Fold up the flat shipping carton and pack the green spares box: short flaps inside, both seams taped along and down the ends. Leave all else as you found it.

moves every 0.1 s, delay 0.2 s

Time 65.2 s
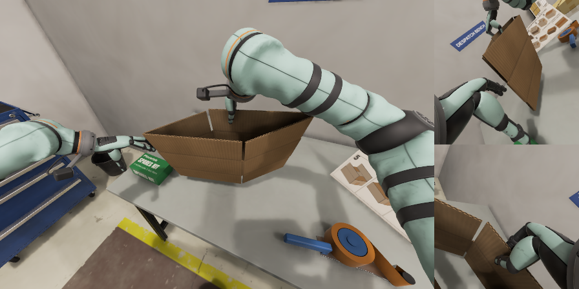C541 R509552340501599516498484599000t513523603i517534603m504532601e578538302 L438581327525595517424530443080t512511603i518411604m504410605e367555249 E500533

hold
hold
hold
hold
R496508491498501500500 L484506493501511499500
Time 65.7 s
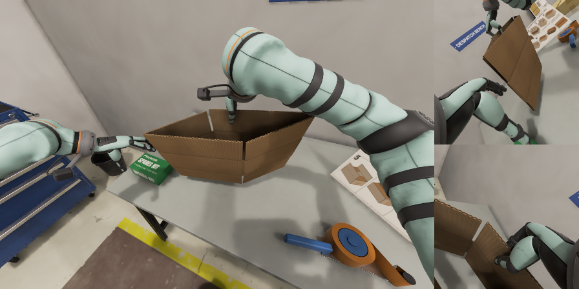C541 R509552340501599516498484599000t513523603i517534603m504532601e578538301 L438581327525595517423530443080t512511603i518411604m504410605e367555248 E500533

R492519483496501500500 L468512487501522498500
R490522481496501500500 L463514485502524497500
R491522483496502500500 L464514486502524497500
R493521488496502499500 L471511488501520498500
R495519495e493513503 L480507491501515499500e504515506
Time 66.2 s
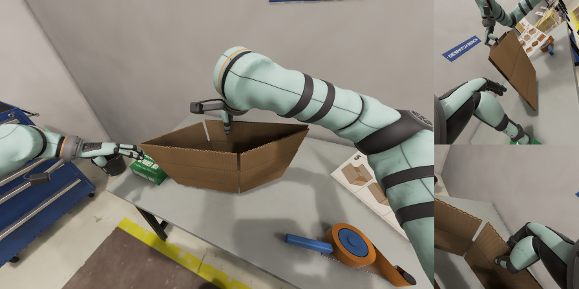C541 R506559334502599512499488599000t513523604i517534603m504532601e577538302 L427585323532594512413534465080t512511603i518411604m504410605e366562244 E500533

R498518502498500500500 L489504494500509499500e504514506
R500517507 L496501497499504500500e503509505
R501514509
R501511509
R501509507
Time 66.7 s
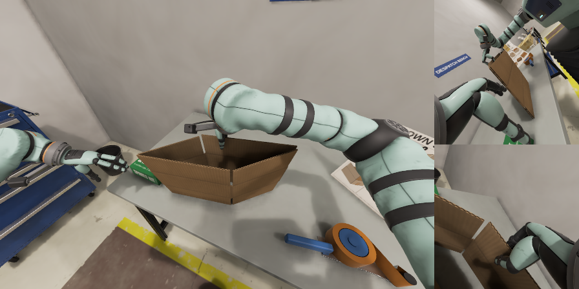C541 R503571333503600507501493600000t513523604i517534603m504532601e575545303 L418589319537593505408538487080t512511603i518411604m504410605e368569245 E500533

R501508505t498520493i499494497m501490492
R501505503t499507498i499498499m501496497
Rt500499500i500501500m500501500
Rt500499500m500501500
Rt500499500i501502501m500502500
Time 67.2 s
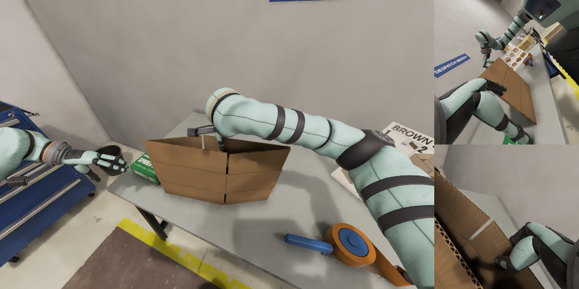C541 R503576338503600507501493600000t513523603i517535603m504532601e574550303 L417589319537593505408537487080t512511603i518411604m504410605e368569245 E500533

Rt500499500i501503502m500503500
Rt500496500i501510502m499508501
Rt500491500i502525502m499519503
Rt500487500i501527501m499521503
Rt500487501i500522501m500521503
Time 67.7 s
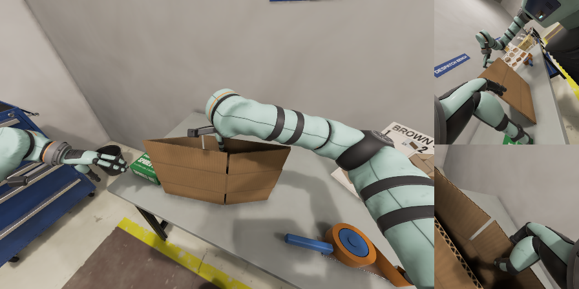C541 R503576338503600507501493600005t513519604i518537604m504536601e574550303 L417589319537593505408537487080t512511603i518411604m504410605e368569245 E500533

Rt500493501i499513500m500516502
Rt500499500m500512501
Rt500503500
Rt500504500
Rt500504500i500501500
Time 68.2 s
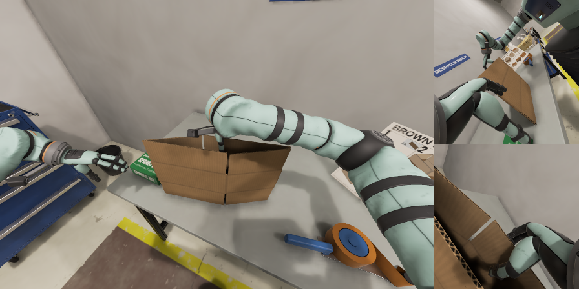C541 R503576338503600507501493600047t513506605i518566605m503564605e574550303 L417589319537593505408537487080t512511603i518411604m504410605e368569245 E500533

hold
hold
R509474499t500497500i500505500m500505500
R520452499501498500500t500498500i500503500m500503500
R530455499501491501500t500492500i500508500m500508500e525489492 L501498498
R539467499501483501500t500488500i500511500m500512500e534512489
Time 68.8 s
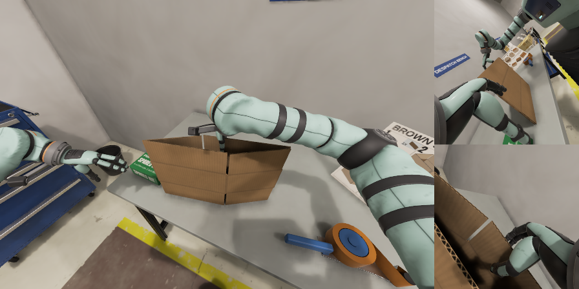C541 R504572338503600507501493600045t513510604i518568605m503568605e576547303 L417589319537593505408537487080t512511603i518411604m504410605e368569245 E500533

R549482499502475501500t500484499i500516499m500516500
R556493500502470501500t500486499i500513499m500514500
R557498501503468501500e540541473
R555501500503467501500e530540474
R551507498503467502500e522538475
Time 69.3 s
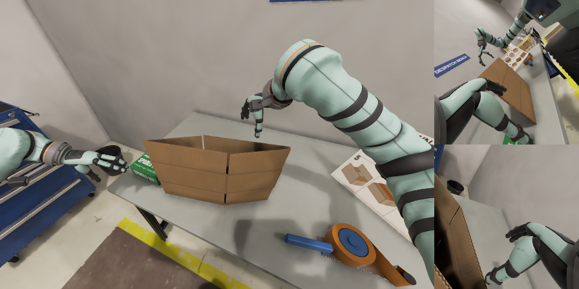C541 R527557338497599510464489593080t513494604i518586605m503586605e597554294 L417590319537593505408537487080t512511603i518411604m504410605e368569245 E500533

R547514498502467503500e515535478
R543521500502467504500e507530483
R540526502502467504500e502523489
R538528502501467504500e499513495
R536528502501468504500e498504500
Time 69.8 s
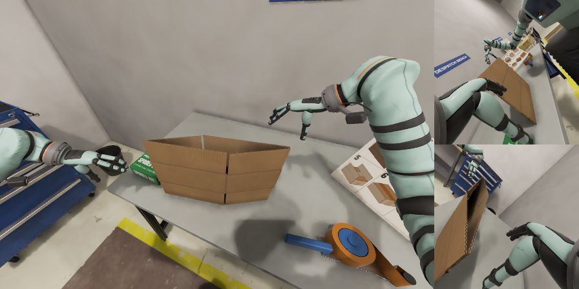C541 R554563339485598511417481553081t513490603i518589604m503589605e608574281 L417590319537593505408537487080t512511603i518411604m504410605e368569245 E500533

R534528502501469504500 L501501499
R530530502501472505500 L502504499
R520538501501479505500 L506512500
R509547499500486505500 L510521500
R500553498499493506500 L512529500
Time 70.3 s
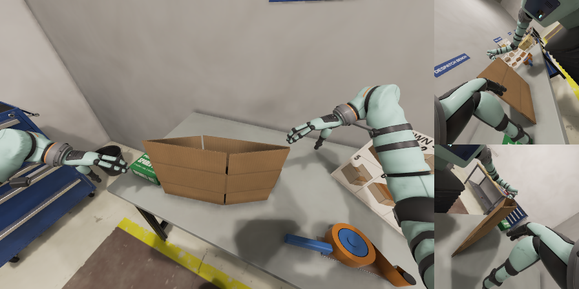C541 R573579341471596501404471497081t513490603i518589604m503589605e608576280 L417591319537593505408537487080t512511603i518411604m504410605e368570245 E500533

R494552498499498506500e482532497 L512531499
R495532498 L508518499
R498509498500500501500 L503504499
hold
hold
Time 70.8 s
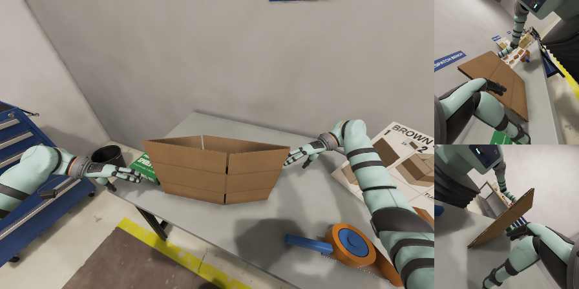C541 R573604340461592496409461484081t513490603i518589604m503589605e602588279 L423604319537593504408537487080t512511603i518411604m504410605e371579245 E500533

hold
hold
L500499500
R500498500 L499499500
hold
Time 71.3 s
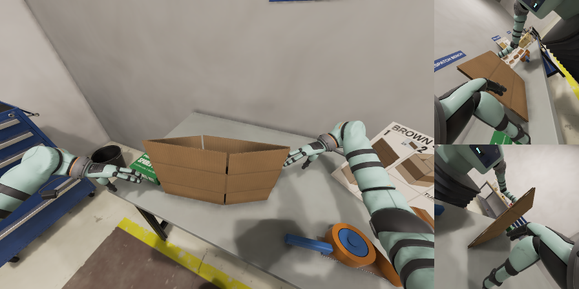C541 R573604340461592496409461484081t513490603i518589604m503589605e602588279 L423605320537593505408537487080t512511603i518411604m504410605e371579246 E500533

hold
R500499498
hold
R498499491500503500500 L502499506501503500500
R494499478500508500500 L504499519501508500500
R493499470500511500500 L505498528500511500500
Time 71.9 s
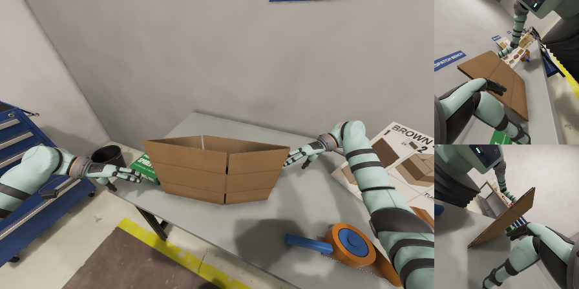C541 R573604341461592496409461484081t513490603i518589604m503589605e602588279 L423605320537593505408537487080t512511603i518411604m504410605e371579246 E500533

R493498468500512500500e505528465 L506498530500512501500
R492498472500510501500 L508498525500510501500
R490499480500507501500 L510498516500507501500
R489499488499504501500 L511498508501504501500
R488499496 L512498502
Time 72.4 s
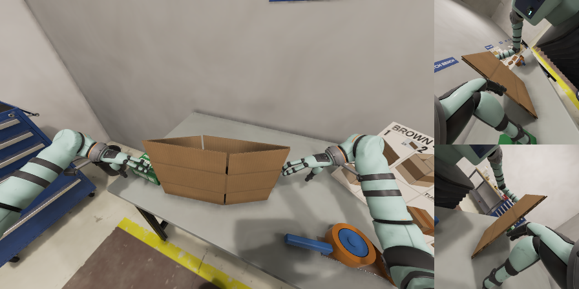C541 R569604327462592504408462502081t513490603i518589604m503589605e605601262 L426605333537593497407537505080t512511603i518411604m504410605e380579266 E500533

R488499502500498500500 L513498496500498500500
R489499506500497500500 L513498492500497500500
R491499508500496500500i500503499 L513499490501496500500
R492499508500495500500 L513499488500495500500i500497499
R491499509500495500500i500504499 L514499487500495500500
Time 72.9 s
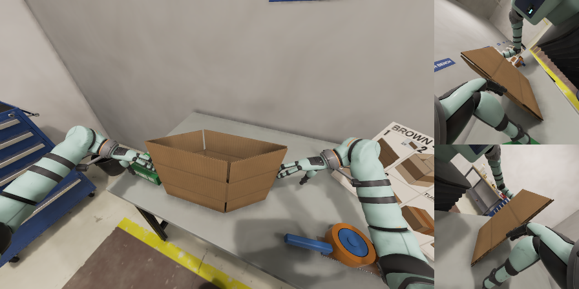C541 R563604326461592504408461503081t513490603i518587605m503589605e603604262 L432605334536593497407537506080t512511603i518413605m504410605e382580268 E500533

R491499509501495500500 L515499486500495499500i500496499
R491498509501495500500i500504498 L516499486500495499500
R489498510500494500500i500505498 L517499486500494500500i500496498
R488498510500493500500 L519498486500493500500
R488498510501492500500i500507498 L520498486500492499500i500495498
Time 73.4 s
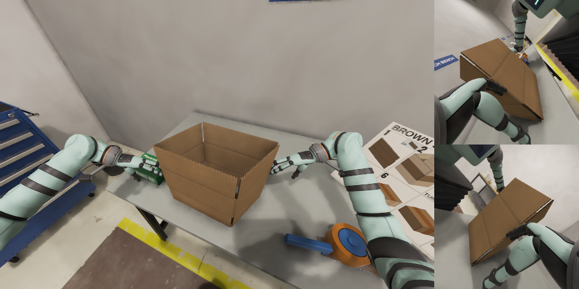C541 R558604331461592501408461494081t513490603i518587605m503589605e600601269 L440605328537593501407537497080t512511603i518413605m504410605e379583261 E500533

R489498510501492499500 L521499486500492499500
R488497509500493500500i500506498e486491518 L521499486500493500500i500493497
R488498509500493500500e484492517 L520499486500493500500
R488499508501493500500 L520499486500493500500i500493497
R486499504501495500500i501503499 L520499490500495499500
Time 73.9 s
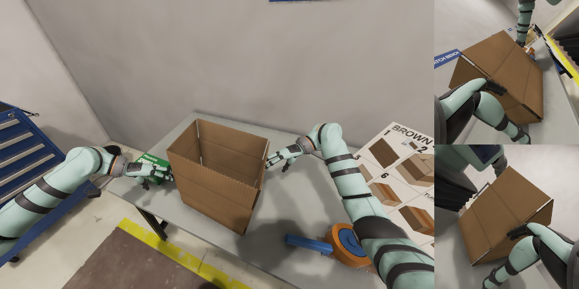C541 R552604337461592495410461481081t513490603i518590604m503589605e594595279 L451605321536593506408536483080t512511603i517413605m504410605e377586255 E500533

R484498499 L520498497i501494497
R483497496500499500500i501503499 L520498502500499500500
R482498495 L519498504
R486498496i500502499 L514498503i501495498
L507499501
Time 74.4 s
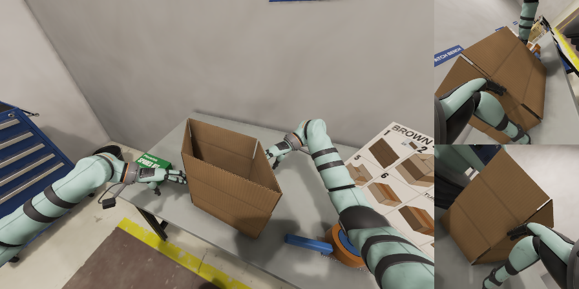C541 R543604339462592492412461474081t513490603i518591604m503589605e588594283 L462605318535593509410537476080t512511603i518411604m504410605e379588256 E500533

Ri499501500 Li500499499
hold
Ri499500500
L500498499i501500500
R507499501 L493498497i500499500
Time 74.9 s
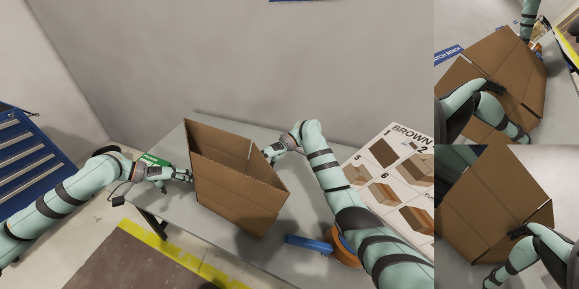C541 R540604338462592492412461474081t513490603i518591604m503589605e587595283 L466605319535593509410537476080t512511603i518410604m504411605e381589259 E500533

R520499504 L481498493
R530497506 L471497490
R536493506i501501500 L465493489
R538487505500501498500t500505501i501495501m500495500 L462487492500502501500t500495501i500505501m500506500
R538480502500503497500t500510501i500489501m500489500e518481500 L461479497500504503500t500489501i500511501m500512500
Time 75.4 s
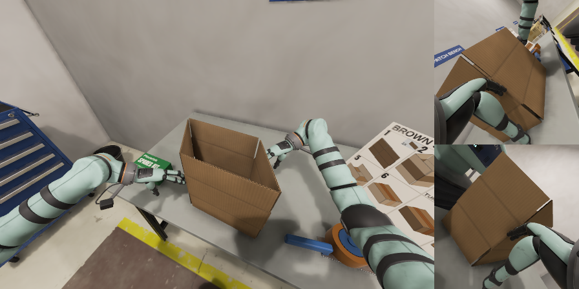C541 R547604340461592491412460474081t513490603i517589604m503589605e590592284 L458604316536593510410537476080t512511603i518411604m504411605e377586253 E500533

R529474490500508494500t500512501i500487501m500488500e523491489 L470473509500508506500t500488501i500514501m500512500
R513471472500515489500t500511500i500489500m500488500e529502475 L486470527500514511500t500490500i500509500
R503469460500520486500t500508501i500495501m500498500e532504468 L498466540500519515500t500490500
R499466455500521485500t500501500i500498500m500499500e533495469 L504464545500521516500t500498500m500502500
R496465452499521485500t500504500i500498500m500499500e533483473 L505464547500522516500t500494500i500503500m500502500
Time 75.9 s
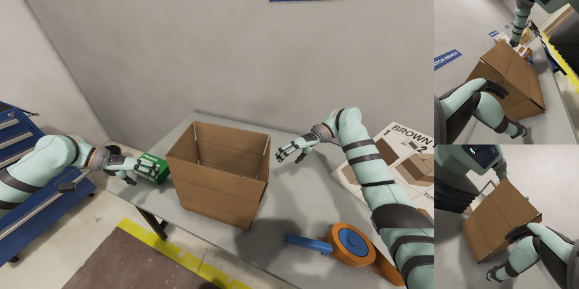C541 R564592336470595496406470486062t513502605i518576605m503577605e604586278 L442593321528596506405528488063t513499604i518424605m504422605e373573256 E500533

R495466451499521485500t501516498i500490499m500493499e532472476 L504464546501522517500t501484499i500511500m500506500
R496474461499517489500t500500499i500499500m500498500 L503471534501516514500t500498500i500501500m500501500
R497488481t500505500i500497500m500497500 L502485515501507507500t500504500m500502500
R498496494499501500500t499492500i500504500m500501500
Li500498500
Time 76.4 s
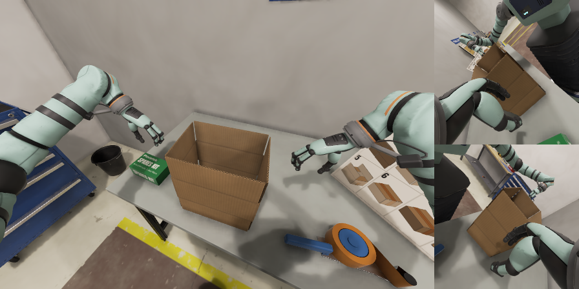C541 R563575312499600503403498524044t513513604i518569605m503572605e621576263 L442575344501600499404501527044t513486604i518432606m504427605e394553289 E500533

Ri500503500
Rt500498500
R500499499
L500498498
hold
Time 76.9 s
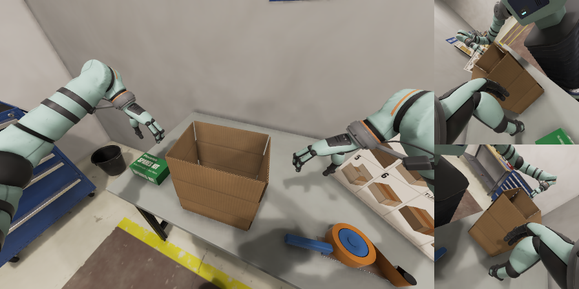C541 R563575311499600502403498525054t512506604i518573605m503573605e621575263 L442575345499600500404499528054t513494604i518427605m504427605e396552290 E500533

L499499498
hold
hold
R478501498500504500500 L522501500500503500500
R457502498500506500500e483505523 L544503499500506500500
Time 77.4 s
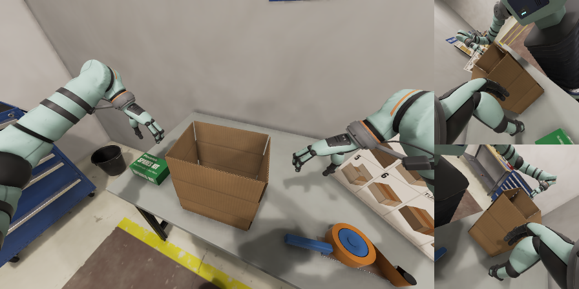C541 R563575311499600502403498525054t513506604i518573605m503573605e621575263 L442575345499600500404499528054t513494604i518427605m504427605e395552290 E500533

R457497504501504500500e479501529 L545498495500505500500
R464491509e479496530 L537493491
R468495509e479499526 L532497488
R470503507e478506520 L528504488
R473511506e479512515 L525511489m500498500
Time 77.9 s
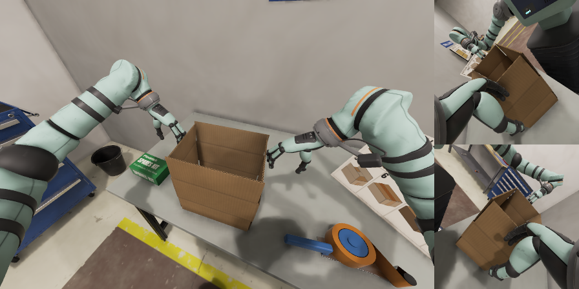C541 R544574314500600503405499531054t513506604i518573605m503572605e613574274 L462575343498600500406499534054t513494604i518427605m504428605e404553295 E500533

R477518506m501506501e480518510 L522517490m500495501
R482524505m501507501e483523503 L516524493m500493501
R488528504500500500500m501505501e486525497 L510528496
R495531502i500503500e491527491 L505532498i500497500
R499531500e494527487 L500533500m499497500
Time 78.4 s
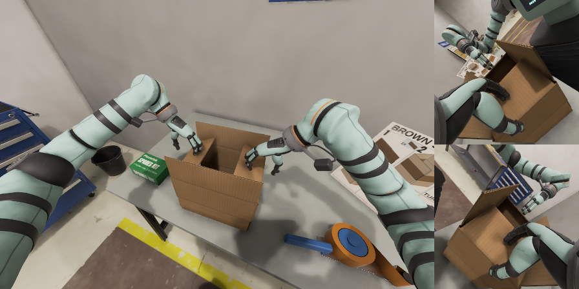C541 R532583318499600503405498531054t513506604i518571605m504573605e603581282 L474584339499600500406499534054t513494604i518429605m504427605e408560297 E500533

R503530498i500501500e497525484 L495531501
R507528497e499522482 L492528501
R511522496e502517483 L489522502i500501500
R513516495i500499500m499498500 L487517503m500502500
R512511496i500498500 L488512503501499501500m501503500
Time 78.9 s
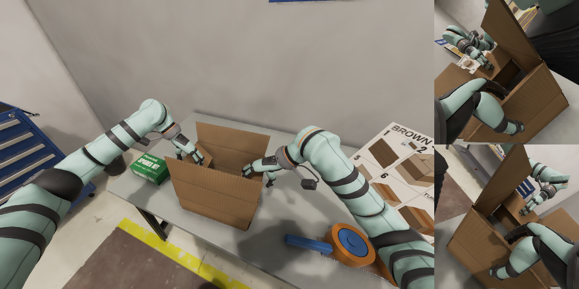C541 R533599318498600503405497531057t513506604i518574605m504576606e601594274 L473600339500600499406500534057t513494604i518425605m503424605e408570295 E500533

R510506499500498499500i500497500m499497499 L489507501501498501500i500503500
R508502507500492499500 L491503493500493501500m501503500
R506501515500487499500i500497500m500497499 L493502484500487500500i500503500m500504500
R504500519500485499500i500496500m500497500 L492501481500484500500m500504500
R503500520500484499500 L492500479500483501500i500503500
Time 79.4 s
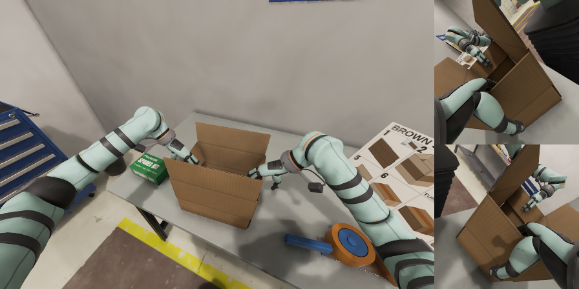C541 R538603319498600503403497522056t513506604i518575605m503574605e603597270 L468604338499600500403500526056t513494604i518426605m504425605e404574291 E500533

R503500520500483500500e486493519 L493499478500483501500e478506481
R502500518500484500500t500497500i499499501m500501500 L495498480500484500500t500503500i501499500m500501500
R495497511501491499500i499500501m500503500 L503496488499490500500i501498500m501500500
R490491503i499499501 L510491496
R491481498t500493500i500504500m501508500 L510482499t500507500i500492500m500495500
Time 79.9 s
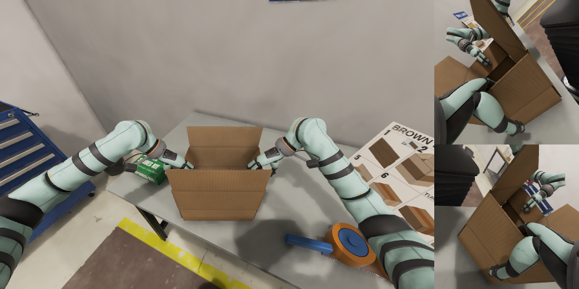C541 R539603330497600501400497493057t513505604i518575605m503573605e597592279 L466604327499600500400499496057t513496605i518427605m503425605e392576281 E500533

R495471497t500489499i500511499m500512500 L506473499t500512500i499487500m500487500
R497462497500500500500t500487499i500512499m500513500 L502463498t500512498i499488499m500484499
R498454498i500509498e501470515 L500454498t500508499i500492499m500487499
R498449499i500505499e499466516 L501450498i500498499m500495499
R497447499i500502500e499462515 L502449499m500501500
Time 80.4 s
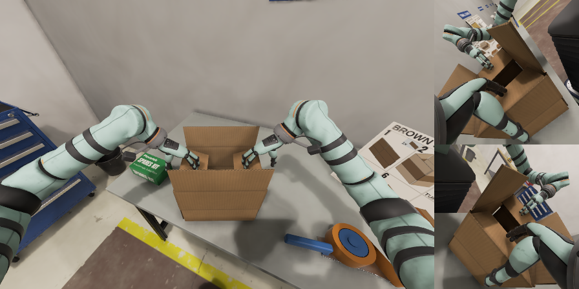C541 R535588330498600502400499492081t512492604i517587605m503587605e597583285 L469590327499600500400499495080t512509604i518413605m504411605e392569285 E500533

R497446499e498460514 L502447500
R497449499e496462512 L501448499
R498469499 L501467499
L501488499
R500498499 L500498499
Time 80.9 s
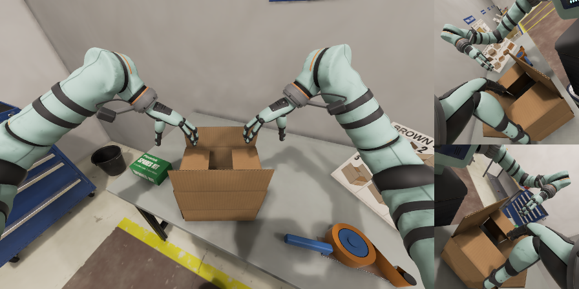C541 R534561330498600502400499492081t512489603i517588605m503589605e596562293 L470563327499600500400499495080t512510603i518411604m504410605e395551289 E500533

R500499499
hold
hold
R484499517500501500500 L512499481
R469499536500502500500 L524499464500502500500
R462499543501502500500 L526499459
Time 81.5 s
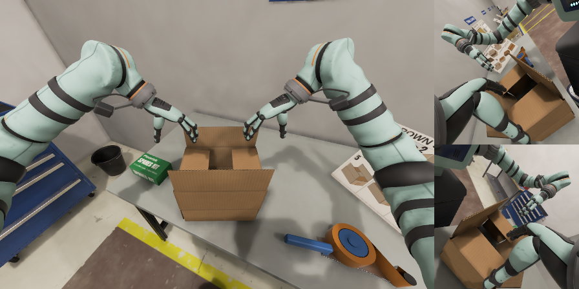C541 R533561330498600502400498492081t512489603i517588605m503589605e596560293 L470562327499600499400499495080t512510603i518411604m504410605e395549290 E500533

R462500543501502500500 L526499458500502499500
R465501540501502500500 L526500460500502499500
R470505534502502500500 L524503464500502500500e511502508
R480515522 L516513475
R490523509 L508522489499501499500
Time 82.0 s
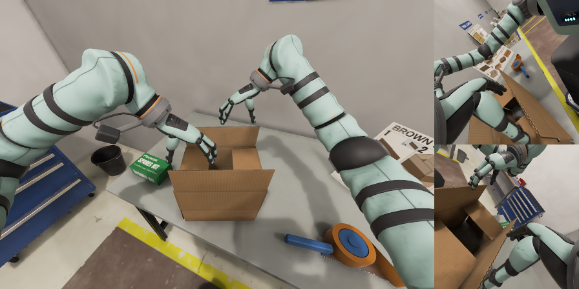C541 R515561352498600500400498495081t513489603i517588605m503589605e571553303 L484562306499600500400499498080t512510603i518411604m504410605e398547291 E500533

R496522497502501500500 L503522502
R499517487 L501517512
R501509479e513523495 L500510518
R501505474 L500506522m499501500
R501507472 L500508523
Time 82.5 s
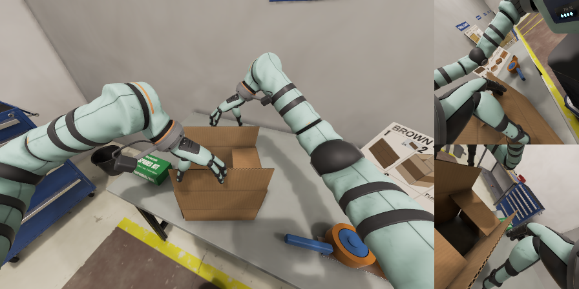C541 R509572356498600502400498497081t513489603i517588605m503589605e566559304 L489572303500600499400500500080t512510603i518411604m504410605e400554292 E500533

R501512473 L500513524m497501501
R501517477t502500500 L500519522501499501500m495501501
R500521481i506501500 L501523518m494502501
R500525486t503500500i504502500 L501525513m495502501
R500524490i505502499 L501523509m495502501
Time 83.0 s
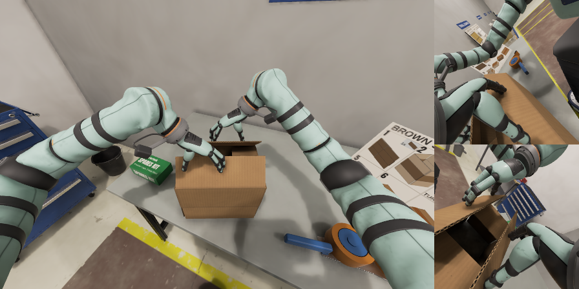C541 R509577343498600503400498498081t511489603i514588604m503589605e574570300 L489578315501600499400501501080t512510603i518411604m507409604e402560294 E500533

R500515494i505501499 L500514505m495501501
Ri504501500 L500506501
Rt500500501i500500501m502500501 Lm497502501
Ri498499501
Rt499500500m503500501 L500500500m498502501
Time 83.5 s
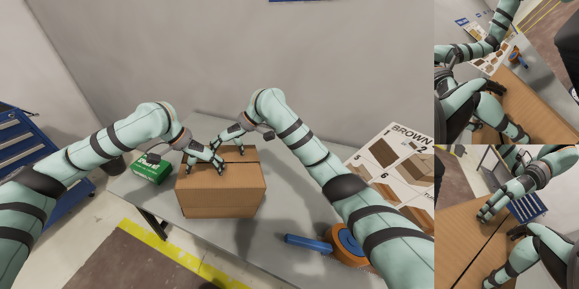C541 R509586339497600503400497498081t514489603i520590604m502590605e577577297 L489587319500600500400500500080t512510603i518411604m502410605e403566293 E500533

R500502499
R500500500m503500501 L500498499m499502501
R500486505m503500501 L500485494e502493503
R500469512 L501470487m500502501
R500460516m501499500 L501461482
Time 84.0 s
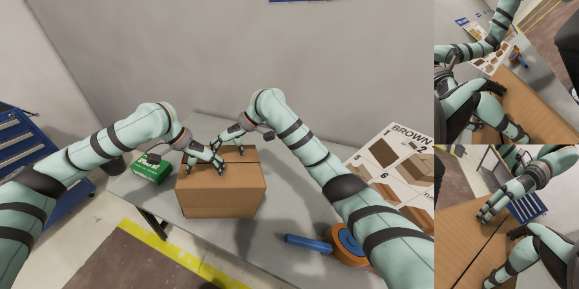C541 R509586339497600503400497497081t513489603i518589604m503590605e577577297 L489587319500600500400500500080t512510603i518411604m502410605e403565293 E500533

R501457516i499500500m499499499e485464511 L500457481t500494501i500505501m502503500
R502456516498501501500e483465509 L497457481t500488501i500512501m502507499
R502459516494503504500 L495459483501499500500t500485501i500515501m502510499
R503471512487508508500m499501500 L489470491502498501500t500492500i500506500m501511499
R505483507481512512500 L482481498504497501500t500495500i500505500m500505500
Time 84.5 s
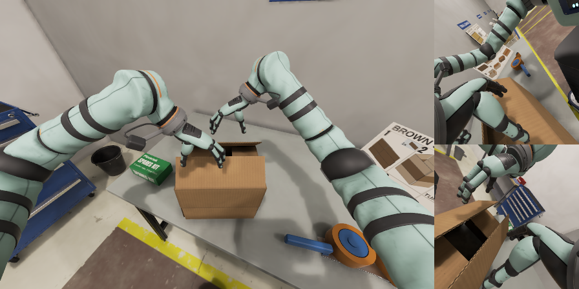C541 R509566347497600500400497497081t513489603i518589604m504589605e571559303 L489567311499600500400499500077t513505604i518416605m503414606e402551294 E500533

R506489505478513515500 L480487502504497500500t500498500m500505500
R506491503476513516500 L480488504504497501500t500495500i500503500m500501500
R507492502476513516500 L480488504505497501500t500491500i500505500m500502500
R507492501476514515500 L479489502505496501500t500499500i500501500
R506492500476514515500 L479490501505496501500t500502500m500502500
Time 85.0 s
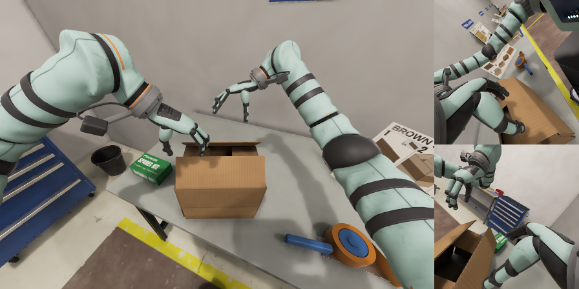C541 R511556350471590467405478522081t513489603i517589604m503590605e570554303 L479556310498600507400499494056t513495604i518426605m503425605e395543289 E500533

R506492501476513516500 L478490502505497501500
R507492501476513516500 L478490503505497501500i500499500
R507492500475513516500 L479490503504496501500
R506493500475513516500 L480489503504496501500e489499488
R506493499476513516500 L480489503505497501500e492500490
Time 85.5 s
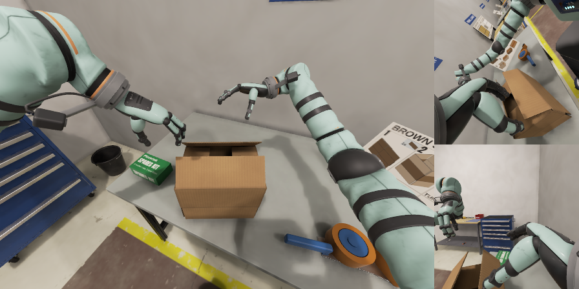C541 R513550351437555445424471558081t513489603i517589604m503590605e577564301 L467551313496598517401499487054t512494605i518428605m503427605e386540281 E500533

R506493498476514516500 L480489503505497501500
R505494498475514516500 L480489503505496501500
R505493498476513516500 L480489503505496501500
R504493498476513516500 L480489503505496501500
R504493498475513516500 L479490503505496501500
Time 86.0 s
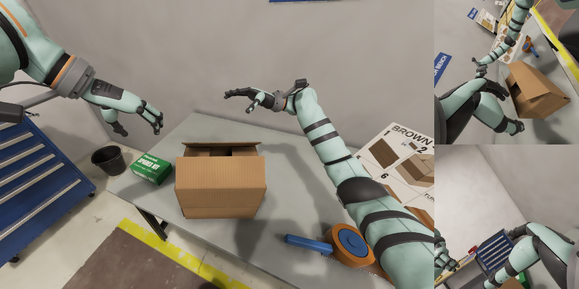C541 R514545351414506450450487585081t513489603i517589604m503590605e586579293 L455545316494597525402499480054t512494604i518427605m503427605e380539273 E500533

R504493497477512516500 L480491503504497501500
R503495497486508510500 L487494502503498501500
R501498498495503504500
hold
hold
